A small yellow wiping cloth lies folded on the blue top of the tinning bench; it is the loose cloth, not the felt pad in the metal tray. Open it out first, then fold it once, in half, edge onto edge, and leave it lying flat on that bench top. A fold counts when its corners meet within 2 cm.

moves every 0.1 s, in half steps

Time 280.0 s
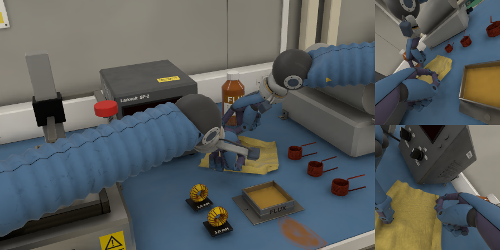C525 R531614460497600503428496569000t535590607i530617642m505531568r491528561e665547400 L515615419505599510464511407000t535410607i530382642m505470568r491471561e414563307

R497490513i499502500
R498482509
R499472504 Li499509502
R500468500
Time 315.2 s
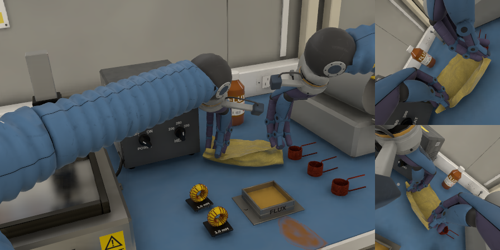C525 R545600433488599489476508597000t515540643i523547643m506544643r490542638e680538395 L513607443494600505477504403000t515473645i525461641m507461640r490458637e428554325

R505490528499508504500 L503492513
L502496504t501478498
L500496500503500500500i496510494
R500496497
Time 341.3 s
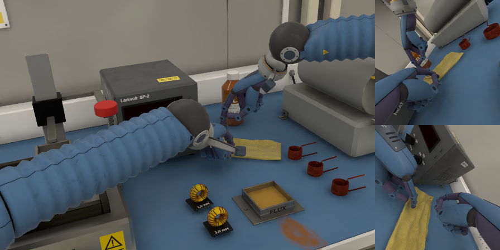C525 R536602459510599505423505563000t535590607i529619642m505531567r492528561e665535400 L512617436508597521467523408000t534410607i529383642m505470568r491471561e417568311

R557506454494508501500 Li499511504
R547514459494506501500
R526528472
R507534488
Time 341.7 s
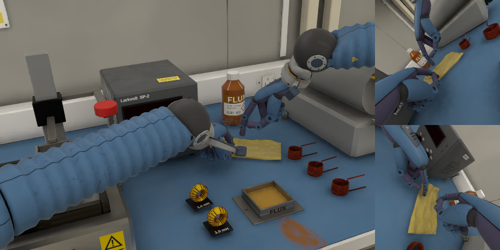C525 R546606451509600501425506566000t535590607i529619642m505531567r492528561e675536397 L512617435508597521467523408000t534410607i529382642m505470568r491471561e417567311

R497530495
R497518497498500499500 L500510497
R500506503
R502500510 Li499510503
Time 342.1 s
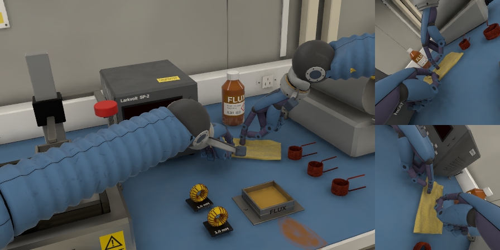C525 R546611451510600501425507566000t535590607i529619642m505531567r492528561e675539397 L512617436508597521467523408000t534410607i529383643m505470568r491471561e417567311

R503498515
R501496514 Li500510503
R503496513
R503496513 Li500509503
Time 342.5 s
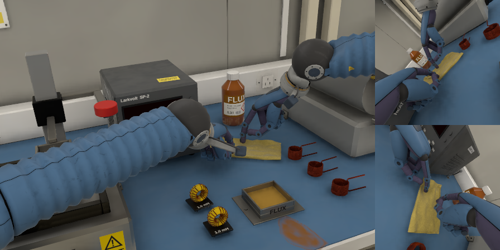C525 R546611454510600500425507566000t535590607i529619642m505531567r492528561e674539397 L512617436508597521467523408000t534410607i529383642m505470568r491471561e417567311

R501498514
R501498514 Li499509502
R503496513
R503496513
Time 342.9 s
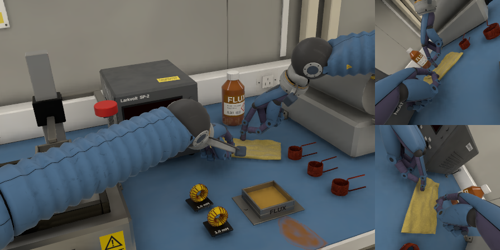C525 R547611457510600500425507566000t535590607i529619642m505531567r492528561e674539398 L512617436508597521467522408000t534410607i530382642m505470568r491471561e417567311

R502500507
R502502501
hold
R498496499
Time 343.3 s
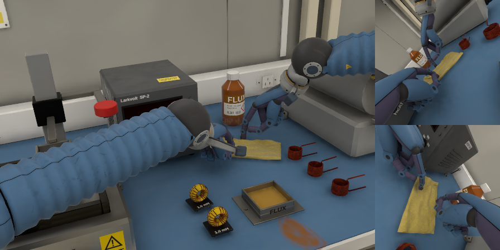C525 R547612459510600501425507566000t535590607i529619642m505531567r492528561e674540398 L512617436508597521467522408000t534410607i529382641m505470568r491471561e417567311

R498488499i501499500 Li500509504
R500474497
R500452497e492480501
R498442499e493474499
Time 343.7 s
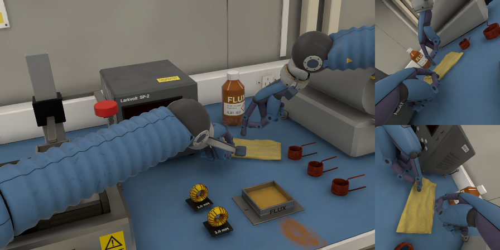C525 R547607459510600500425507566000t535590607i530618642m505531567r492528561e674537397 L512617435508597521467522408000t534410607i530382642m505470568r491471561e417567311

R498458499
hold
hold
Li499509502
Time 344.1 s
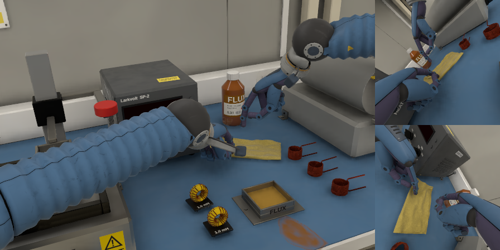C525 R547602459510600500425507566000t535590607i530618642m505531567r492528561e674535397 L512617435508597521467522408000t534410607i530382642m505470568r491471561e417567311

R501492498 L501508498
R501474498 L503492497
R500452497 L501474496
R500428497 L501454496i500506502
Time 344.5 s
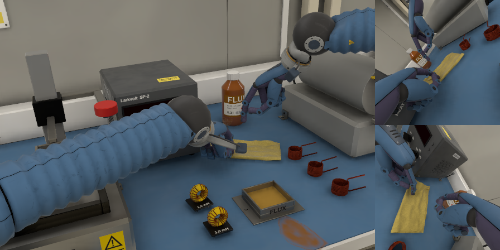C525 R547597459510600501425507566000t535590607i530618642m505531567r492528561e674533397 L512615435507598519467521408000t534410607i529389644m505470568r491471561e417565311

R501414496 L501436496i501497499
R509408489 L502422494i501492498e504460511
R518410478e511464491 L502412494e501454506
R530416470i499500500 L500408487i500495499e500456503
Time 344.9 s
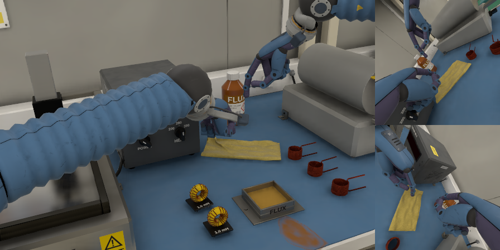C525 R548581458510600501425507566000t535590607i530618642m505531567r492528561e676526395 L512603435507598519467520408000t534410607i530384643m505470568r491471561e417557312

R537416465 L497404482e497456497
R539422462 L492412470e489462485
R538420461 L488414459e484462476
R538418461 L484416453
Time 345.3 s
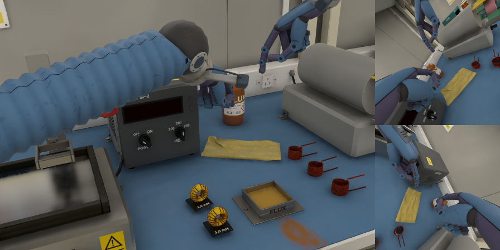C525 R556564450510600501425507566000t535590607i529618642m505531567r492528561e685518390 L511583430507598519467520408000t534410607i530381642m505470568r491471561e414547308

R539422462 L484416453
R535428464 L484418453
R531434469 L484418453
R526446475 L487422456e486464473
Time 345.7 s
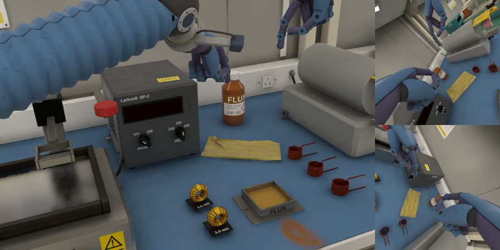C525 R564548443509600501425506566000t535590607i529618642m505531567r492528561e692514385 L507566420507598519467520408000t534410607i530381642m505470568r491471561e410539302

R517460480 L489430460
R509478489e501490496 L490444468
L492460478
L495476488
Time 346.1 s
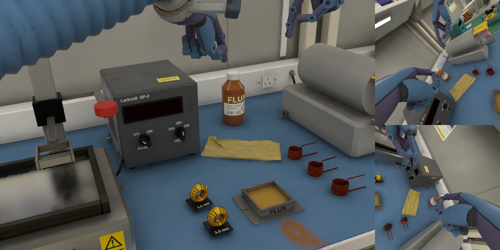C525 R568542440510600501425507566000t535590607i529618642m505531567r492528561e694512383 L505552413507598519467520408000t534410607i530381642m505470568r491471561e408533297

hold
hold
hold
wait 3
R498496496
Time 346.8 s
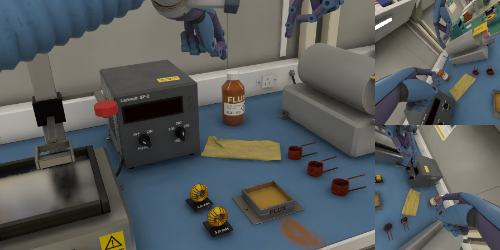C525 R567542440510600500425507566000t535590607i529618642m505531567r492528561e694512383 L505551412507598518467520408000t534410607i530381642m505470568r491471561e408533297

hold
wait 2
Rt500498503m500500501
Rt499480520i498498501m500499513r500498505
Rt493440537i496496500m500512547r499499531
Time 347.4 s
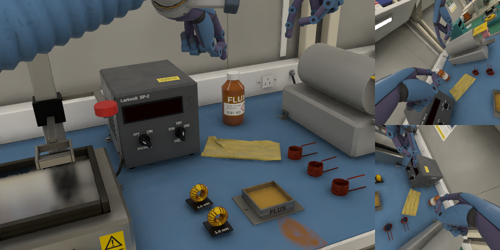C525 R567542439510600500425507566000t535579620i528617642m505529576r492527565e694512383 L505551412507598518467520408000t534410607i530381642m505470568r491471561e408533297

Rt486409532i495494501m500547568r497534568
Rt482410512i496495500m502572556r494573567
Rm502558526r499580539
Rt493471492m499528504r501550508
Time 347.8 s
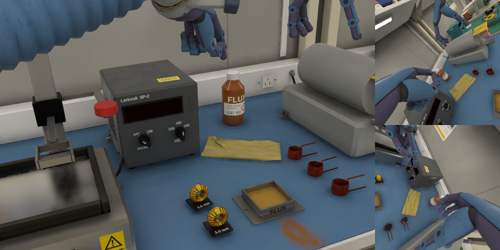C525 R567542439510600500425507566109t517480642i523611642m507598643r488600639e694512383 L505551412507598518467519408000t534410607i530381642m505470568r491471561e408533297

Rm500517500r502519498
Rr501507499
hold
Lt500510512i499502500m500501505r500501502
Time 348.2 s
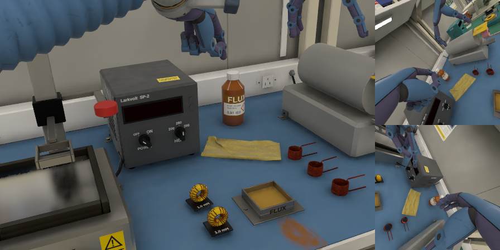C525 R567542439510600500425507566116t515473638i523611642m506611643r490612637e694512383 L505551412507598518467519408000t534410607i530381642m505470568r491471561e408533297

Lt497541532i496504500m500498530r500505515
Lt487586537i494506500m500463565r498484557
Lt483592522i495505500m501427565r498443572
Lt485572501m501433539r498415554
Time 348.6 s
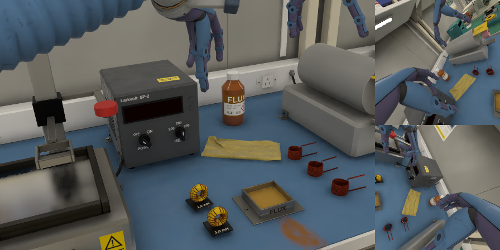C525 R567542439510600500425507566116t515473638i523611642m506611643r490612637e694512383 L505551412507598518467519408082t521501646i524388642m505419640r489439632e408533297

Lt492539492
Lm500481500
Lr500490498
Lt499502499r500496499
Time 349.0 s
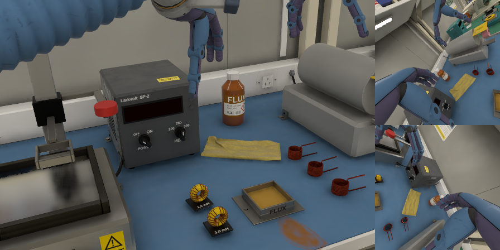C525 R567542439510600500425507566116t515473638i523611642m506611643r490612637e694512383 L505551412507598518467519408116t516526639i523389642m506390642r489390638e408533297

hold
hold
hold
hold
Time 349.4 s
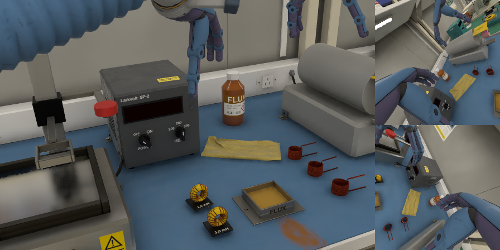C525 R567542439510600500425507566116t515473638i523611642m506611643r490612637e694512383 L505551412507598518467520408116t515527639i523389642m506389642r489389638e408533297

hold
hold
hold
hold
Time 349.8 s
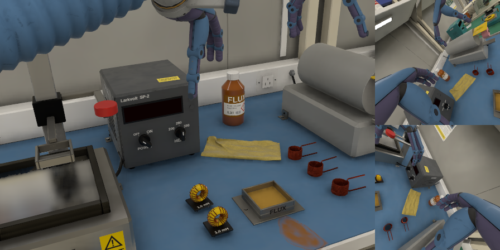C525 R567542439510600500425507566116t515473638i523611642m506611643r490612637e694512383 L505551412507598518467520408116t515527639i523389642m506389642r489389638e408533297

hold
hold
hold
hold
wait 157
done
